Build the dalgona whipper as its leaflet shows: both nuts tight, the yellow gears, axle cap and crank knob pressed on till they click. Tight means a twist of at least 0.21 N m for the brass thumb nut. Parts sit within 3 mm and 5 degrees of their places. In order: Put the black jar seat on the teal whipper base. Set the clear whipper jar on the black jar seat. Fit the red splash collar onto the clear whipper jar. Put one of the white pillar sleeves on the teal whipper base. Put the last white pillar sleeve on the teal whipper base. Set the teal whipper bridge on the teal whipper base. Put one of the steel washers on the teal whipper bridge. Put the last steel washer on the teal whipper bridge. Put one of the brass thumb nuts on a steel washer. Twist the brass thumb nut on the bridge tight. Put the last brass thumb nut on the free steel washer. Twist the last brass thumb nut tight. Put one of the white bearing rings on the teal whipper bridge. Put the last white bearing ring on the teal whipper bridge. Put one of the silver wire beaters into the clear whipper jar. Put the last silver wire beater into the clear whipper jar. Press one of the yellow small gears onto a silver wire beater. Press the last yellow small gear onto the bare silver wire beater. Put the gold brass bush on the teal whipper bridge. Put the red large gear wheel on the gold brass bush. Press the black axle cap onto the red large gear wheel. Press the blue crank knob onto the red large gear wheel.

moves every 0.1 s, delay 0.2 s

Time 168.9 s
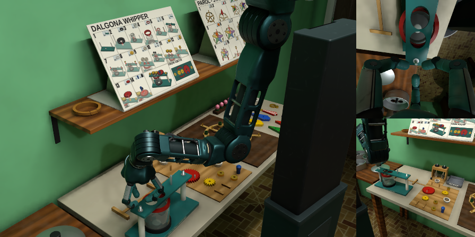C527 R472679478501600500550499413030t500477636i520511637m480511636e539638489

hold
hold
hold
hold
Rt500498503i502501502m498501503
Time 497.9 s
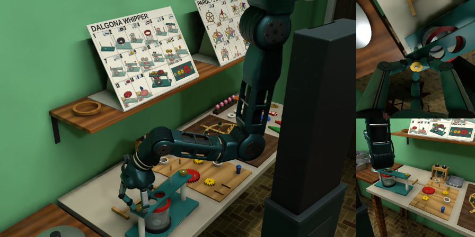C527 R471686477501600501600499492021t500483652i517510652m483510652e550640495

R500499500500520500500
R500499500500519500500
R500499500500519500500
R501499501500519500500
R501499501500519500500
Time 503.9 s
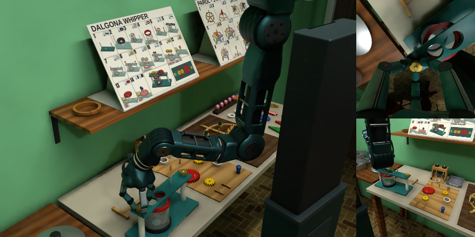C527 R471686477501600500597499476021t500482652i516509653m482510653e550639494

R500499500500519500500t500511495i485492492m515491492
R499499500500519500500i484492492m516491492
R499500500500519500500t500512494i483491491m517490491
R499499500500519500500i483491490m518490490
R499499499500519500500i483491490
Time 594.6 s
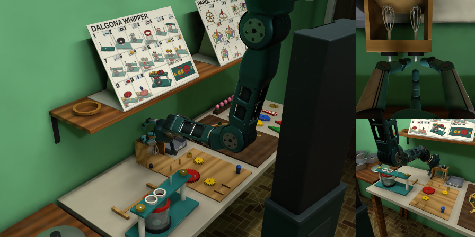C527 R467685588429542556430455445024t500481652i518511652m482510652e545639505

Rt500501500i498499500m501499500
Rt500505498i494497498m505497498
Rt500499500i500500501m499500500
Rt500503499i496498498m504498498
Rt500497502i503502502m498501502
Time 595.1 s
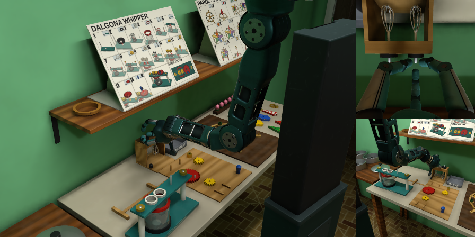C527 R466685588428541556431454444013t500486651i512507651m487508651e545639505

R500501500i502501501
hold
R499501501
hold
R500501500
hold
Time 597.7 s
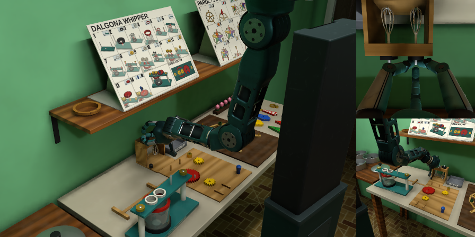C527 R466687588428541556431454444009t500488652i512507652m489506652e545639505

hold
hold
hold
Rt500503498
hold
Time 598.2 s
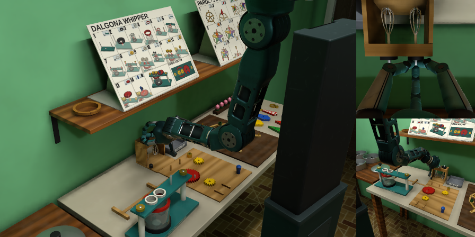C527 R466687588428541556431454444004t500489652i511506652m494504650e545639505

hold
hold
hold
hold
hold
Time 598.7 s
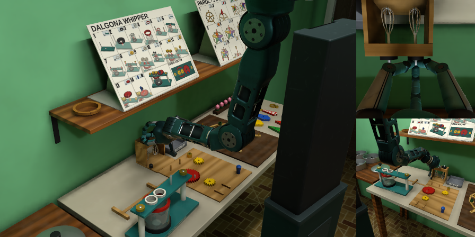C527 R466687588428541556431454444004t500489652i511506652m494504650e545639505

R499499500
R499498500
R500497500
R500496499
R500495499
R500494500
R500494500
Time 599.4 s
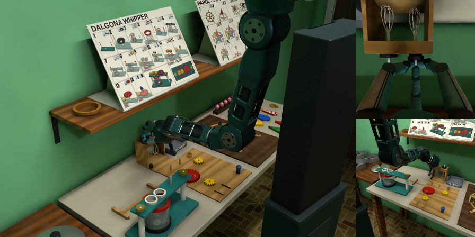C527 R466685588428541556431454444004t500489652i511506652m494504650e545639505

R500494500
R500494500
R500494500
R500494500
R501494500501500501500
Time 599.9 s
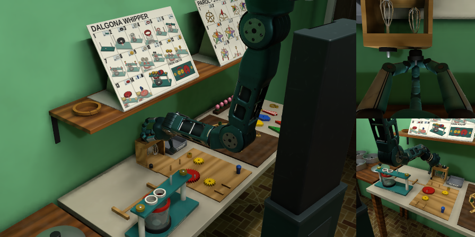C527 R466682588428541556430455444004t500489652i511506652m494504650e546639504

R501494500
R501494500501500501500
R501494500501500501500
R501494499501500501500
R501494498501500501500
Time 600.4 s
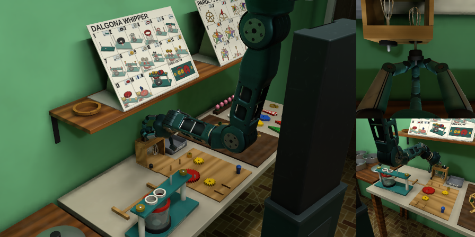C527 R467678588428539557431454444004t500489652i511506652m494504650e547639504

hold
R500499500500500501500
hold
hold
hold
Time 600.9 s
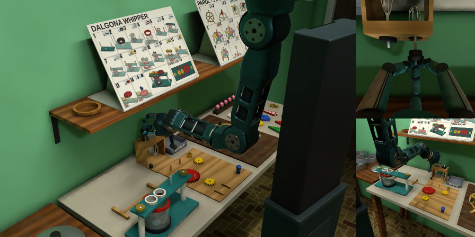C527 R467677588427537557432454443004t500489652i511506652m494504650e547639503

R500498499
R501495499501500501500
R502494498
R502495499501500502500t500502499i495497497
R502496499502500502500
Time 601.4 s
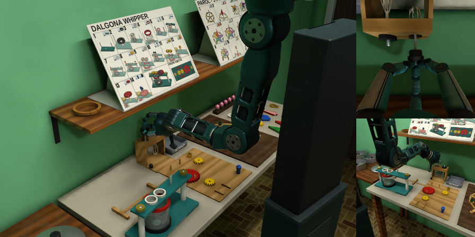C527 R467675587427536557432453443004t500489652i511506652m494504650e548639502

R502495499
R502495499501500501500
R502495499501500502500
R502495498501500502500
R502494498501500502500
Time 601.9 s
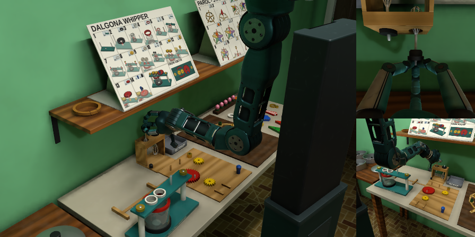C527 R468673587426533558434453442004t500488652i510506652m494504650e550639501

R502494498502500501500
R502495497502500501500
R502494497
R502494498501500502500
R502495499
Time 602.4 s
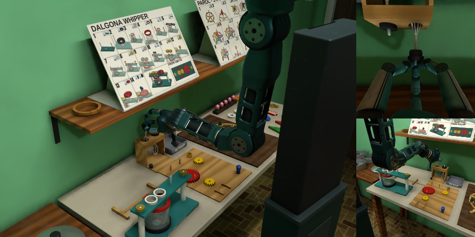C527 R469669586425530559435453441004t500488652i510506652m494504650e552640499

R502495499501500501500
R501494499501500501500
R501494499501500502500
R502495499
R503495499501500501500
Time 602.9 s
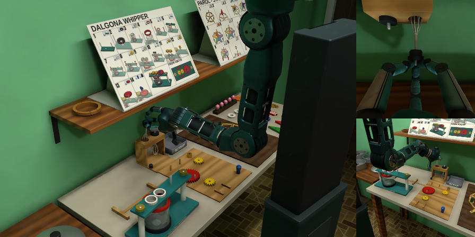C527 R470666585424526559436452440004t500488652i510506652m494504650e553640498

R503495499502500501500
R502496499
R501495499501500501500i497497498
R501495498i497497498
R502495498501500502500i497497498
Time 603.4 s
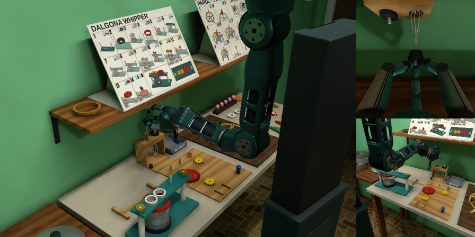C527 R471664585424524560437452439004t500488652i510506652m494504650e555640497

R502496497i496496498
R502495497i496496498
R501495498501500501500i496496498
R501498499i497496498
Ri497496497
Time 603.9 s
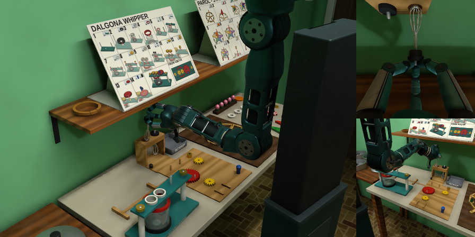C527 R472661583423521560438452438004t500488652i510506652m494504650e556640496

Ri497496497
Ri497496498
R500499500i497496498
R501498499i497496498
R502497499i497496498
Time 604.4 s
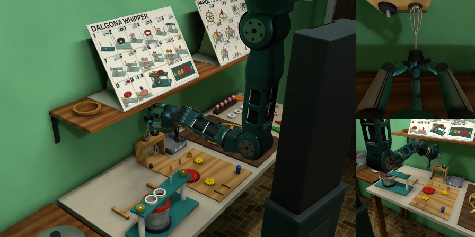C527 R472661583423521560438452438004t500488652i510506652m494504650e557640495

R503497498499500500500i497496498
R503497497i497496498
R503498494i497496498
R503498492i497496498
R504498492i497496498
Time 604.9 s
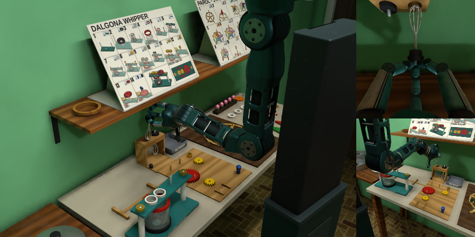C527 R474660582423522560438451439004t500488652i510506652m494504650e558640494

R503499490i497496498
R498499485i497496498
R494499480i497496498
R494500479i497496498
R494500479t500503499i497496498
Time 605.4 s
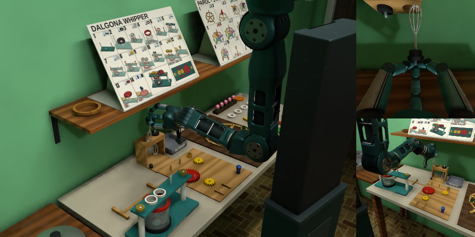C527 R474659574423521560438451439004t500488652i510506652m494504650e562639492

R494500477500499500500i497496498
R493501476500498499500i497495498
R492501475499498499500i497495498
R491500474499498499500i497495498
R490500474499498499500t499504499i497495498
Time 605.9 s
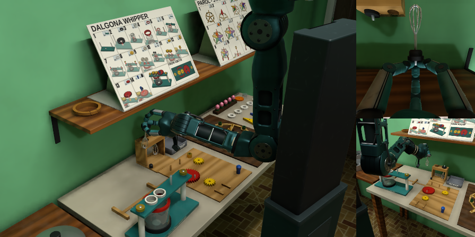C527 R470659561422523559439451438004t500489652i510506652m494504650e565639493

R491500474499498499500i497495498
R492500474499498500500i497495498
R493499474499497499500i497495498
R495498473499496499500t499503498i498496498
R497496473499496499500i498496498m499500500
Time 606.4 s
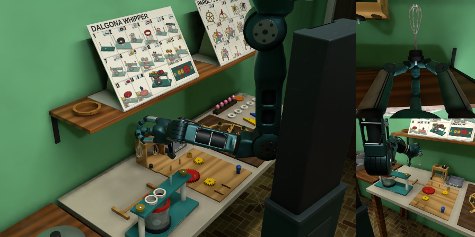C527 R466659547421525556440451436004t500489653i510506652m494504650e566639495

R496495474499495498500i498496498
R494495474499495498500i496495497m501500499
R493495474499496499500i497496498
R494496474499496499500i497496498
R495497475499495498500i497496498
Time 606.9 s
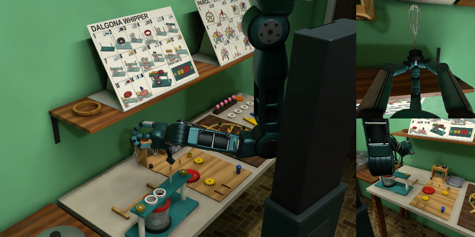C527 R463657532418528549444452433004t500489652i510506652m494504650e566639497

R495496475499495498500i497496498
R495495474499496499500i497496498
R498496473499495499500i497496498
R505497475499493498500i497496498
R511498477500492498500i497496498
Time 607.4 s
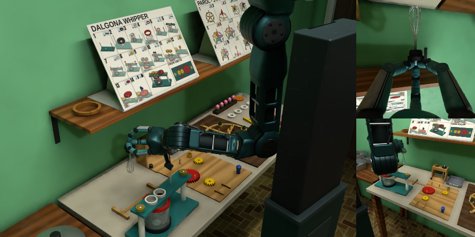C527 R461655518415531542448452429004t500489652i510506652m494504650e563639499

R513498477500492499500i497496498
R513498477499492500500i497496498
R513498477499492499500i497496498
R513498476500491499500i497496498
R512498476500491499500t499504498i496495497
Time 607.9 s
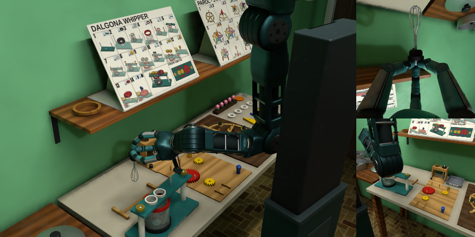C527 R468654504410533529458453423004t500489652i510506652m494504650e569638504

R512499477499492499500i497496498
R513500482499492499500i496495497
R514502487500492499500i497496498
R515502489500491500500i498496498
R513501490500492500500i498496498
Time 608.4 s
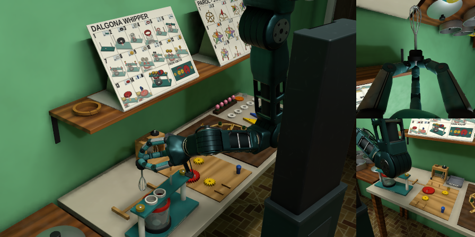C527 R475654493408535515469453417003t500489652i510506652m494504650e573637511

R509501492500495500500i497496498
R505501494500497500500i497495498
R504501495500497499500i497495498
R504501496i497495498
R502501498500499500500i497496498
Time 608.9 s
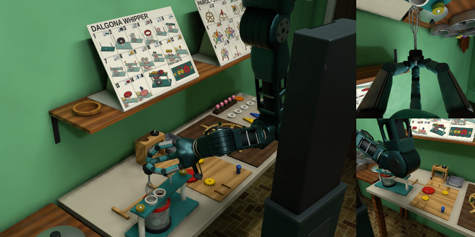C527 R480654489407536506477453415004t500489652i511506652m494504650e575635516

Ri497496498
Ri497496498
Ri497495498
Ri497495498
R501501500499500500500i497496498
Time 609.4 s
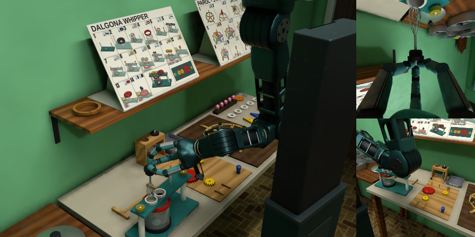C527 R480654488407536505478453414004t500489652i511506652m494504650e575635517

R501502500498500500500i497496498
R501502500497500500500i497496498
R500503500i497495498
R500504499i497495498
R499504499i497496498
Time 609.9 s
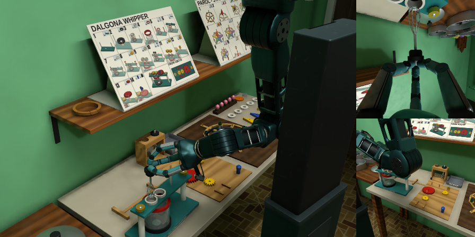C527 R480655488407536504478451416004t500489652i511506652m494504650e576634517

R499504500i497495498
R500504501i497495498
R500505500i497495498
R500505500i497495498
R500505500i497495498
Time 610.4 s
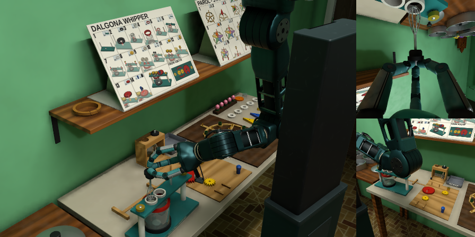C527 R480658488407536504478451416003t500489652i510506652m494504650e576634517

R500505500i497495498
R500504499i497495498
R500504499i497495498
R500504500i497495498
R500505500i497495498
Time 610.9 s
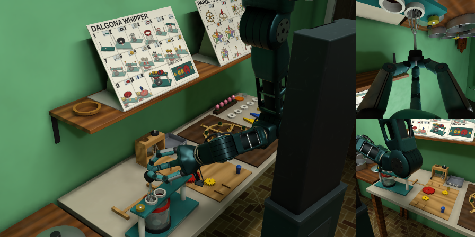C527 R480660488407536504478451416003t500489652i510506652m494504650e576634518

R500506500i497495498
R500506499i497495498
R500505499t499503499i497495498
R500505499i497495498
R500505500i497495498
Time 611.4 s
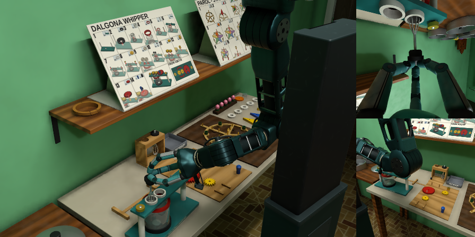C527 R480663488407536504478451416004t500489652i510506652m494504650e576634518

R500505500i497495498
R500506500i497495498
R500506500i497495498
R499506500i498495498
R499506500i498495497
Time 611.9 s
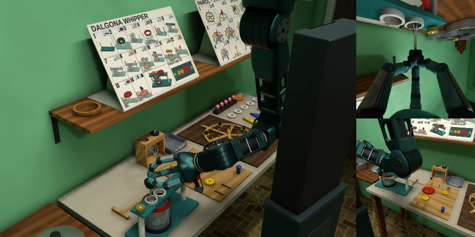C527 R480666488407536504478451416004t500489652i510506652m494504650e576634517

R500506500i498495497
R500506500i498495498
R500506501i498495498
R500506501i498495498
R501506500t499503498i497495498
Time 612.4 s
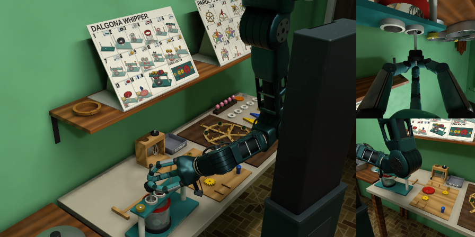C527 R480670488407536504478451416004t500489652i511506652m494504650e576635517

R501506500i497495498
R501505500t499503498i498495498
R501506501i498495498
R500506501i498495498
R500506501i498495498
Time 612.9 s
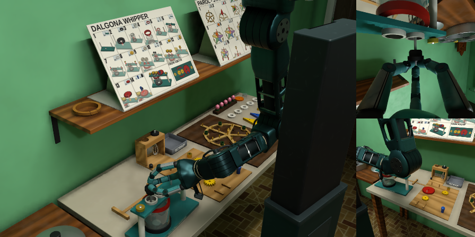C527 R480673488407536504478451416004t500489652i510506652m494504650e576635517

R500506500i498495498
R500506500i498495498
R500504499i498495498
Ri498495498
R500501500i498495498
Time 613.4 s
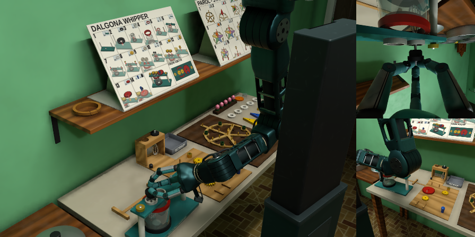C527 R480676488407536504478451416004t500489652i510506652m494504650e576635517

Ri498495498
Ri498495498
Ri498495498
R500501500i498495498
R500502499i498495498
